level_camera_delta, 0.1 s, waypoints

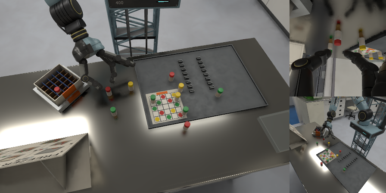R -159 628 441, 41 72 -56, 81 0 59, 32, tips 0 -29 176, 30 125 157, 0 26 178, -30 124 157. Camera 1583, 0 86 51, 100 0 0

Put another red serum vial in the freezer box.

R501498498518511512499t500501500i500499501m500499500r500499501
